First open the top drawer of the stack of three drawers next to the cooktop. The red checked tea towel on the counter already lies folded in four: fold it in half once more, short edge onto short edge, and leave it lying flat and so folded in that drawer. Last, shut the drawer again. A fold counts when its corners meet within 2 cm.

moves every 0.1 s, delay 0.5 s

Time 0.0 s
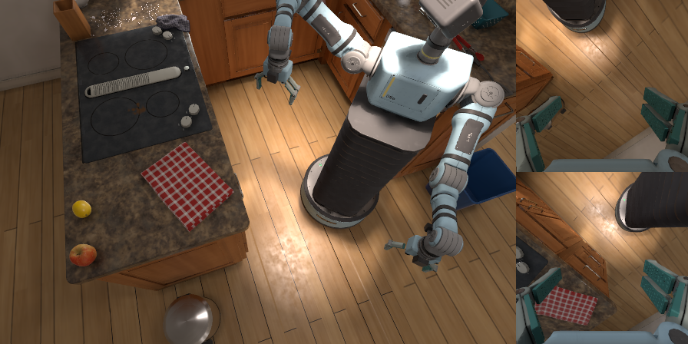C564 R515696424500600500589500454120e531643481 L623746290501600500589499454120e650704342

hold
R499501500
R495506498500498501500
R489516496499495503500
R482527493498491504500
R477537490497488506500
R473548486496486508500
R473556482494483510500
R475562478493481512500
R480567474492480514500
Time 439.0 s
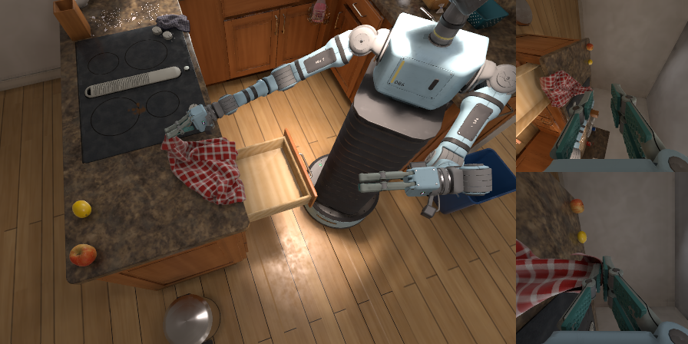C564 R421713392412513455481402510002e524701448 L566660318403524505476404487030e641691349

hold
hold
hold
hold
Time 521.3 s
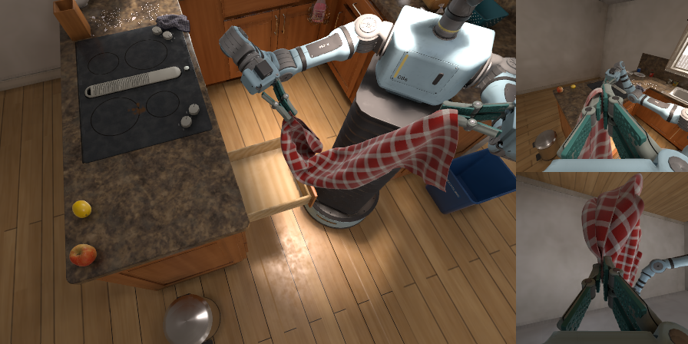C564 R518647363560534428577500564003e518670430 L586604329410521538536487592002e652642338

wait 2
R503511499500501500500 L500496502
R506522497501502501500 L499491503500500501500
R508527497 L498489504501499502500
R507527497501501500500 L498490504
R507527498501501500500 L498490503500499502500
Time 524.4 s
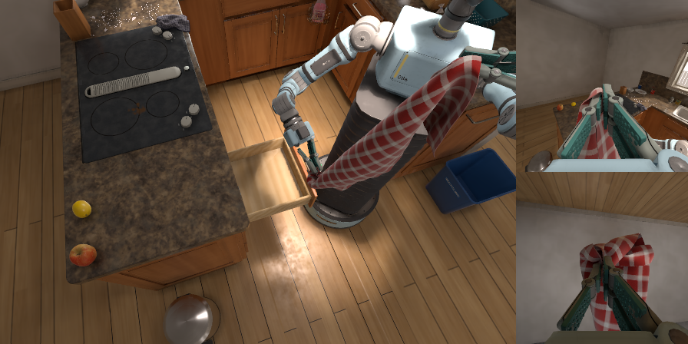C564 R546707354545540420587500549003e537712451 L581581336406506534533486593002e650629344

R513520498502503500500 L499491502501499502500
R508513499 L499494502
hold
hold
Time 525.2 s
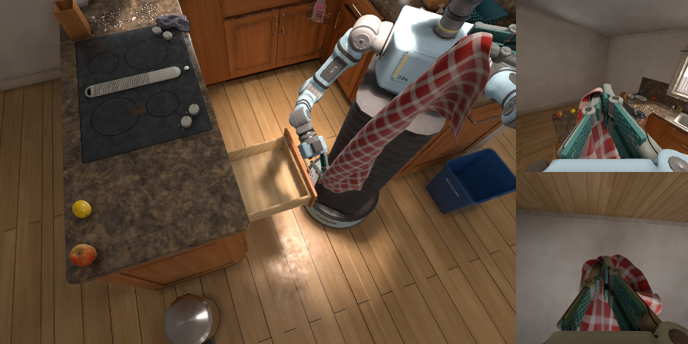C564 R558724352539542418590499543003e554724451 L580573338405500533532486594002e649625346

hold
hold
R500500500
hold
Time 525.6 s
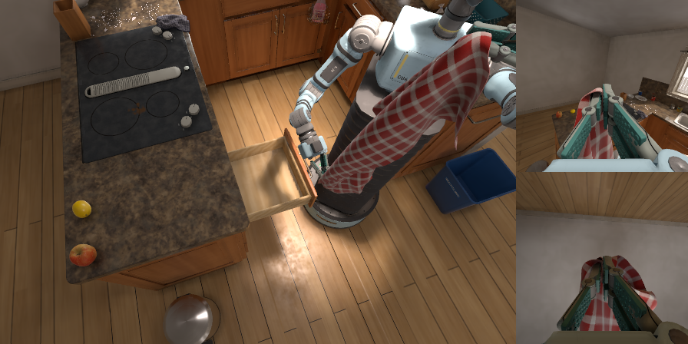C564 R557724352539542418590499543003e554724451 L579573338405500533532486594002e649625346

R500500500500500500537
hold
hold
hold
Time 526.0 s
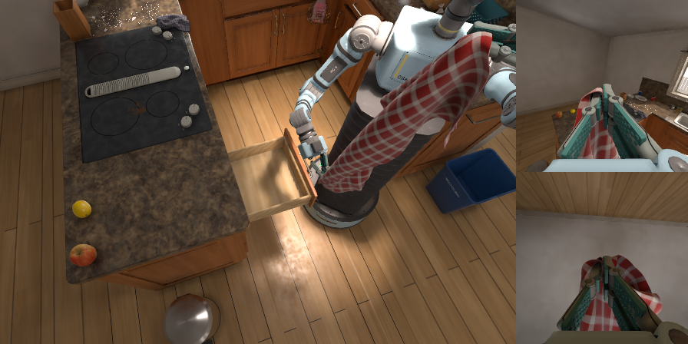C564 R558724352539542418590499543003e554724451 L580573338405500533532486594002e649625346

hold
hold
hold
hold
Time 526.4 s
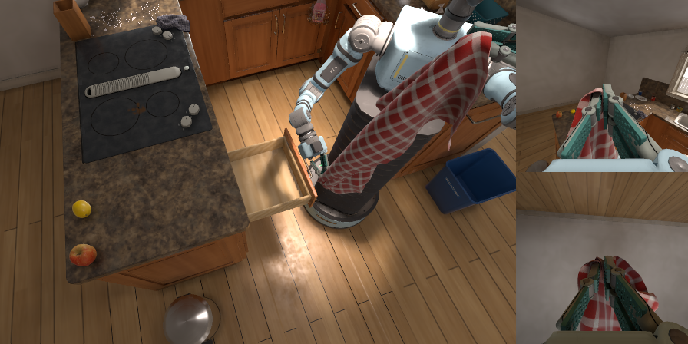C564 R557724352539542418590499543013e554724451 L580573338405500533532486594002e649625346

hold
R496503507498500500500
R491507514496499499500
R489508518495499498500
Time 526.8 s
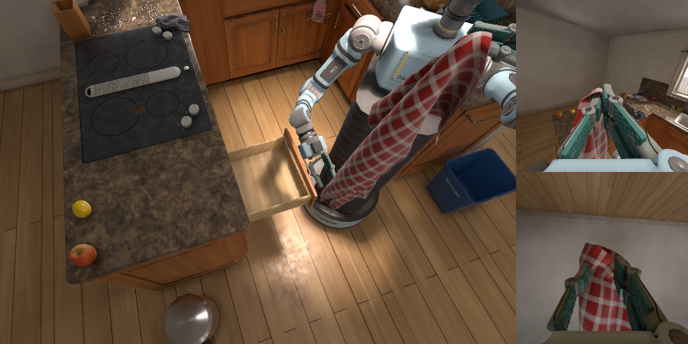C564 R557724352539542418590499543040e554724451 L580573338405500533532486594002e649625346

R489508518496499497500
R490508517496499498500
R490509517495499498500
R490509516495499498500
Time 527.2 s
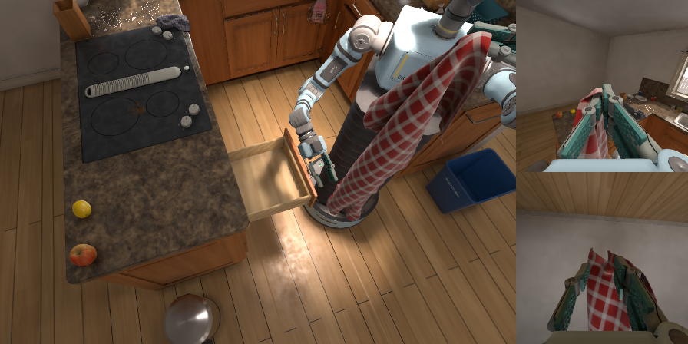C564 R557724352539541418590500543040e553723453 L580573338405500533532486594002e649625346

R490510516496499497500
R492511515495499497500
R494513514494499497500
R497516512492498496500
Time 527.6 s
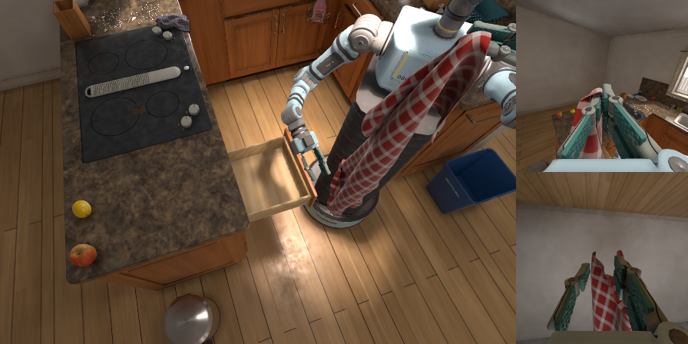C564 R552728360542535416590500544040e548719464 L580573338405500533532486594002e649625346

R499518509491497495500
R501519507491497495500
R503519506491497495500
R504518506491497496500
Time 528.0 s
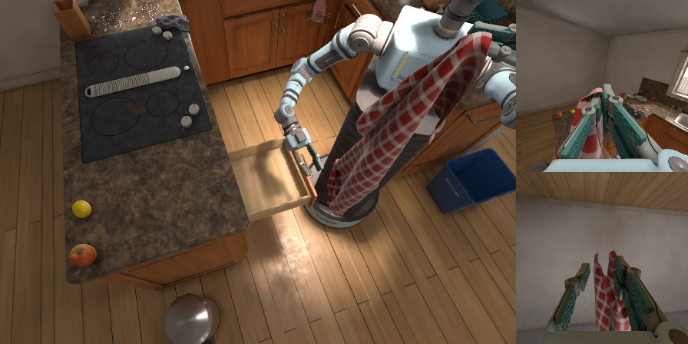C564 R548732367544527415589499546040e546716472 L580573338405500533532486594002e649625346

R503516505492498496500
R502510503496499498500
hold
hold
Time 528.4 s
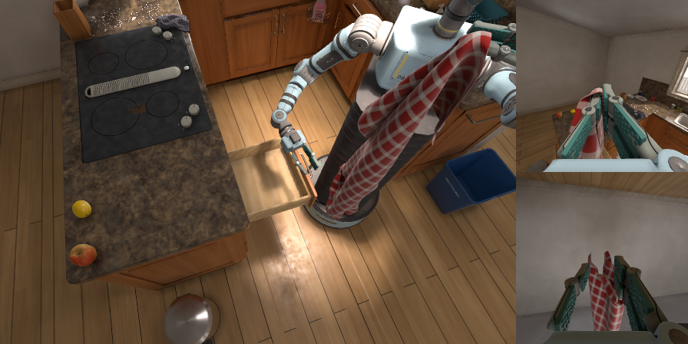C564 R547739371549512414587499549040e550718471 L580573338405500533532486594002e649625346

hold
hold
hold
hold
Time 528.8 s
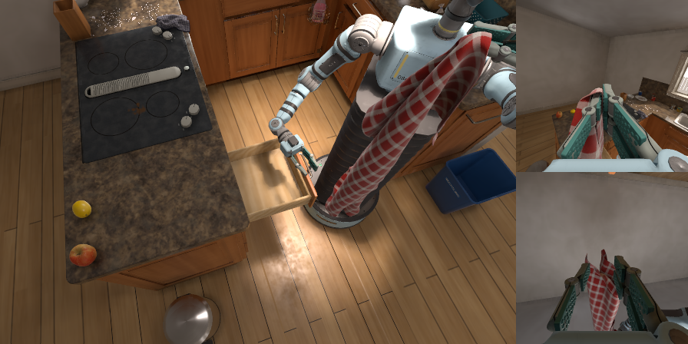C564 R548746373552499414586500552040e554722466 L580573338405500533532486594002e649625346

hold
hold
hold
hold
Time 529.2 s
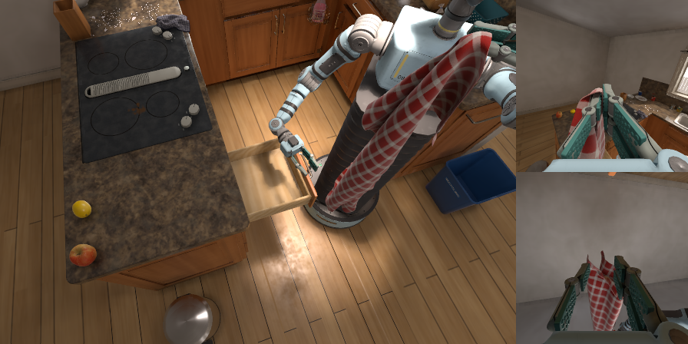C564 R548746373552500414586500552040e554722466 L580573338405500533532486594002e649625346

hold
hold
hold
hold
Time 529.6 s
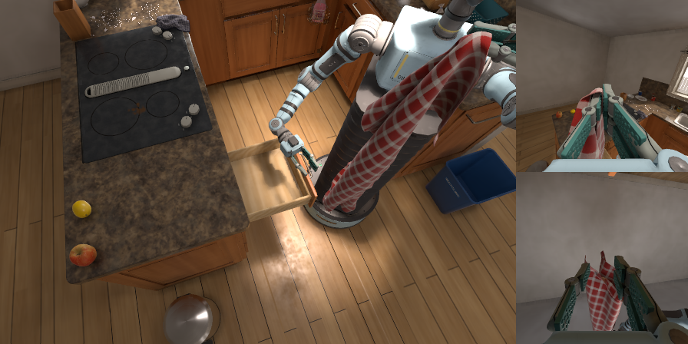C564 R548746373552500414586500552040e554722466 L580573338405500533532486594002e649625346

hold
hold
hold
hold
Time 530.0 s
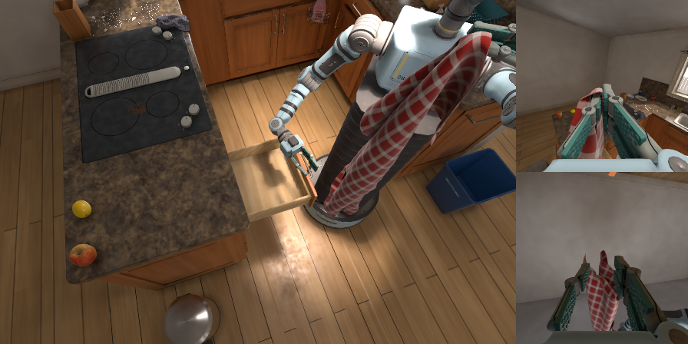C564 R548746373552500414586500552040e554722466 L580573338405500533532486594002e649625346

hold
hold
hold
hold
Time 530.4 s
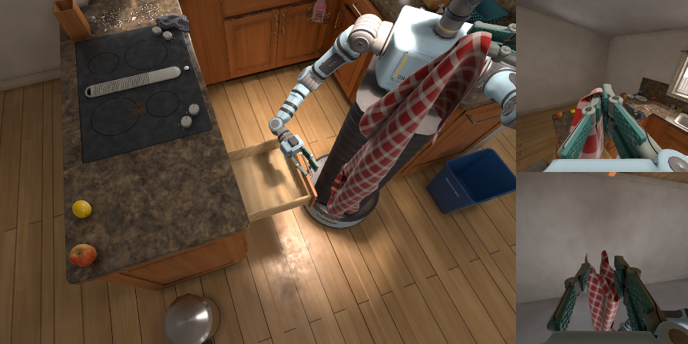C564 R548746373552500414586500552040e554722466 L580573338405500533532486594002e649625346

hold
hold
hold
hold
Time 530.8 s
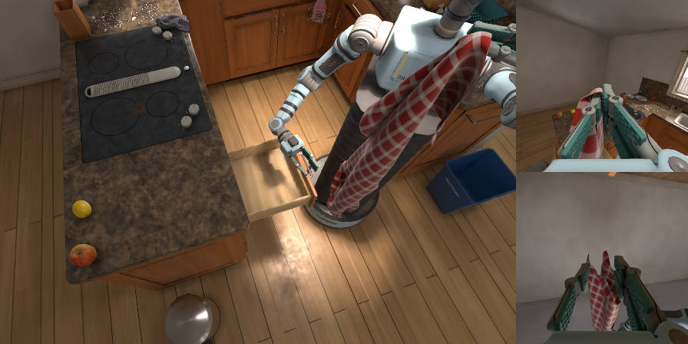C564 R548746373552500414586500552040e554722466 L580573338405500533532486594002e649625346

hold
hold
hold
hold
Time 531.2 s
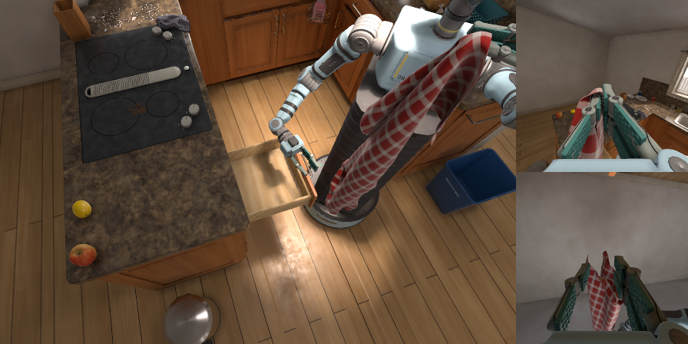C564 R548746373552500414586500552040e554722466 L580573338405500533532486594002e649625346

hold
hold
hold
hold
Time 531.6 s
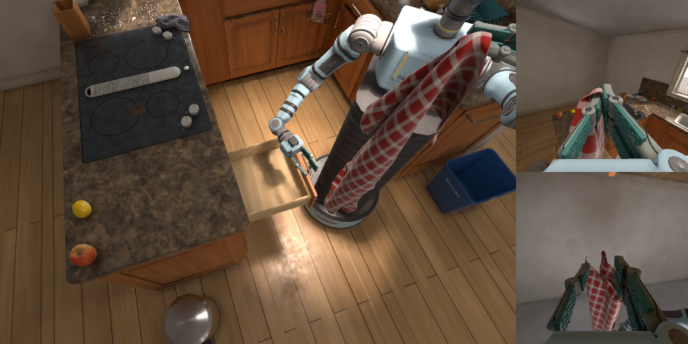C564 R548746373552500414586500552040e554722466 L580573338405500533532486594002e649625346

hold
hold
hold
hold
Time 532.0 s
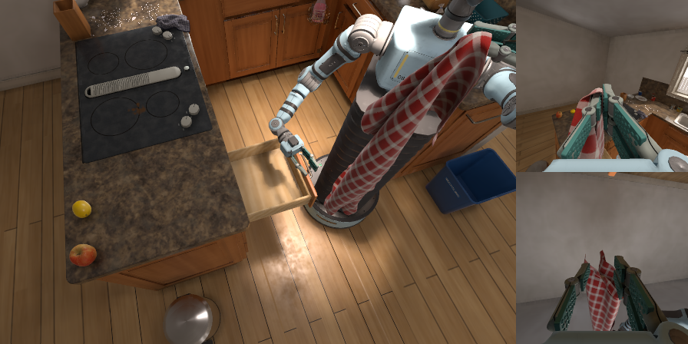C564 R548746373552500414586500552040e554722466 L580573338405500533532486594002e649625346

hold
hold
hold
hold
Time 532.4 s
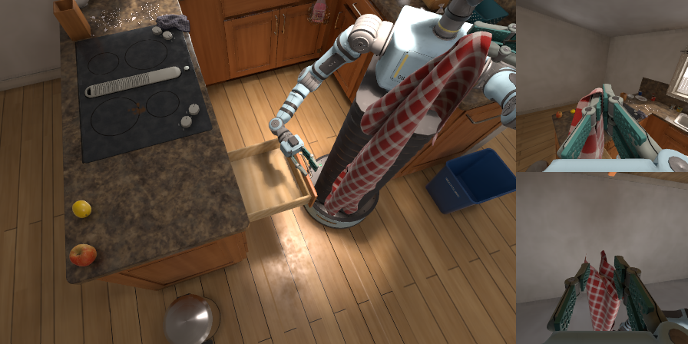C564 R548746373552500414586500552040e554722466 L580573338405500533532486594002e649625346

hold
hold
hold
hold
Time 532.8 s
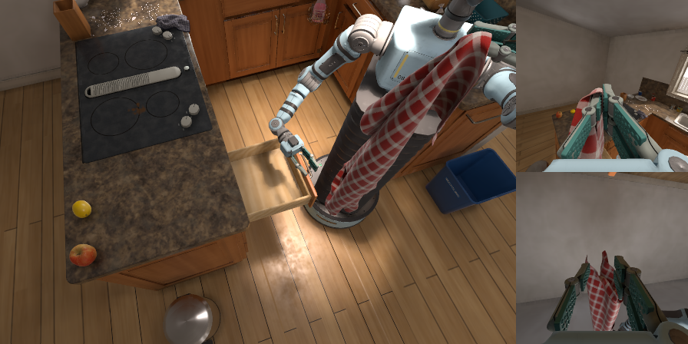C564 R548746373552500414586500552040e554722466 L580573338405500533532486594002e649625346

R502491502500497500490
R504481503500495500500
R505476503500495500500
R505476503499495500500
R504476503499494499500
R504476503500494499500
R504476502500494500500
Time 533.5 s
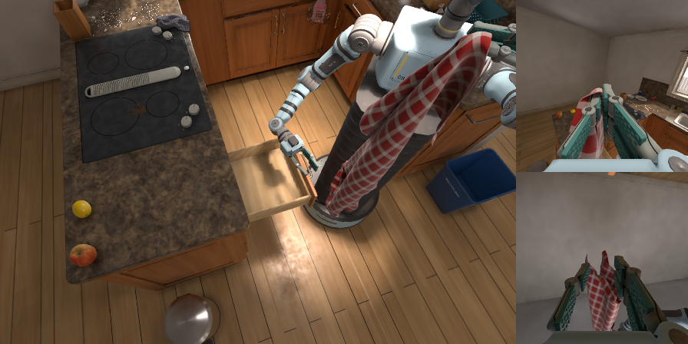C564 R549744373553500415585500553038e553721466 L580573338405500533532486594002e649625346

R504475503499494500500
R504475503499494499500
R505476503499494499500
R505476502499494500500
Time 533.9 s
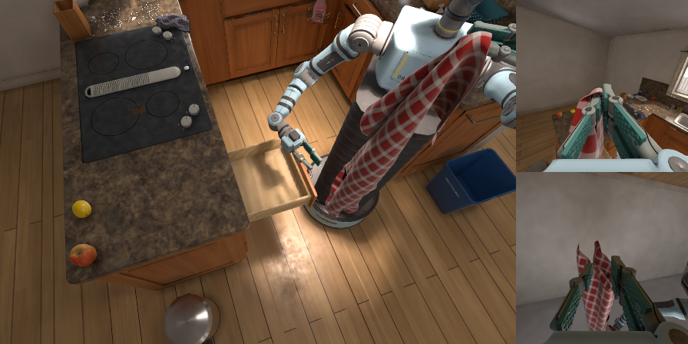C564 R550734375559501420580500559030e549718469 L580573338405500533532486594002e649625346

R505478502499495500500
R503487502
R501494501500498499500
hold
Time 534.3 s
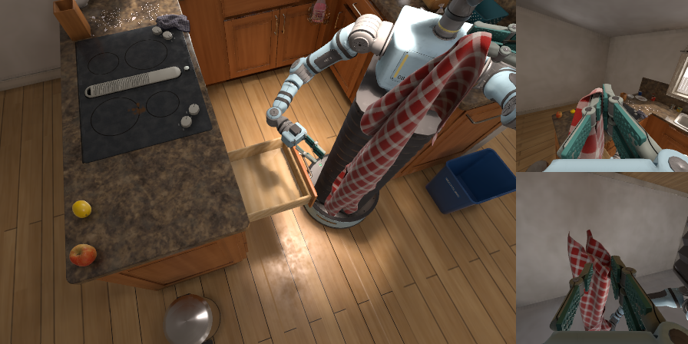C564 R552724376566501425575500566030e544715471 L580573338405500533532486594002e649625346

hold
hold
R508500496499501500494
R516501491499503500500
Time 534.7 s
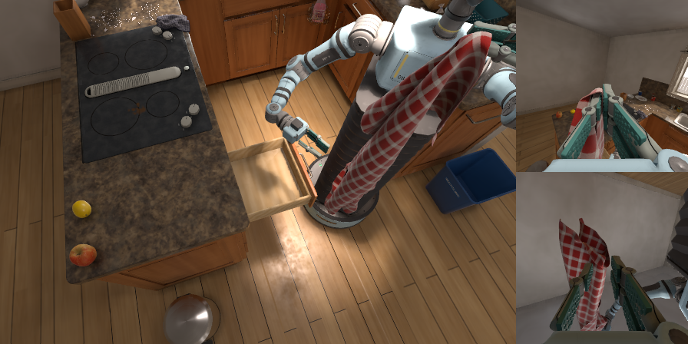C564 R554716376571501429571500571030e541712471 L580573338405500533532486594002e649625346

R520502489500503500500
R520502490500503500500
R519502491
R519502491500502500500
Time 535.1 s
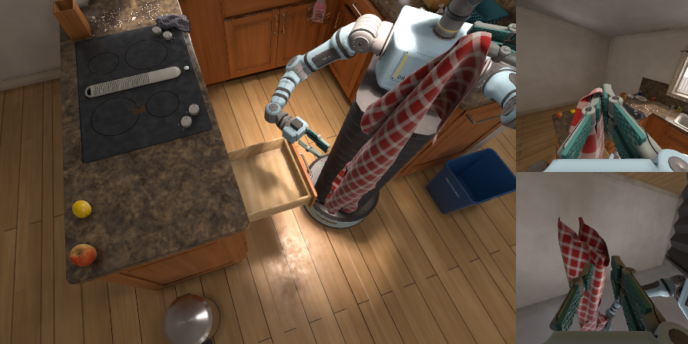C564 R554716376571500430570500571029e542713470 L580573338405500533532486594002e649625346

R517502491501502500500
R515501490501502501500
R512501491
R510500491
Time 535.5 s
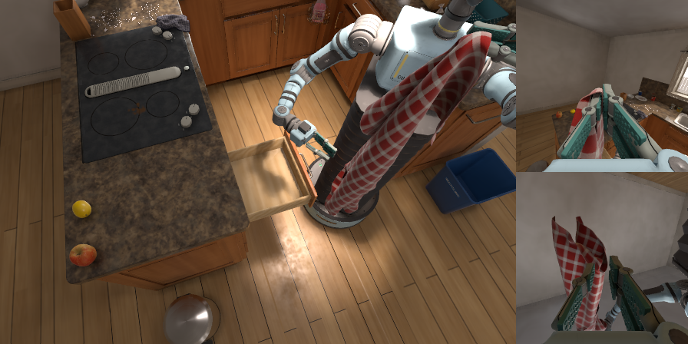C564 R561716372569499427573500569024e546717469 L580573338405500533532486594002e649625346

R509500492500500500500
R508500492
R507500492
R506499492
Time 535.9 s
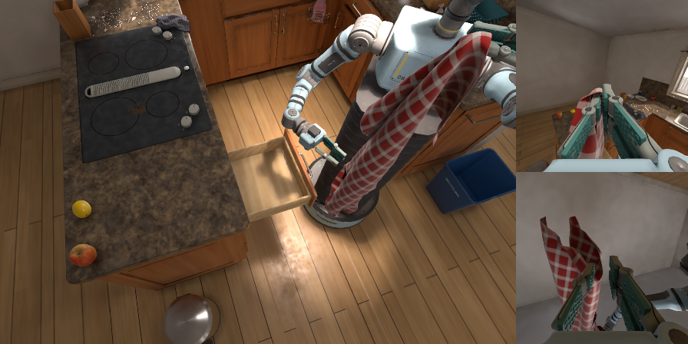C564 R568717368566500425575500566024e553721467 L580573338405500533532486594002e649625346

R507499492
R508500492
R508501492
R507500493
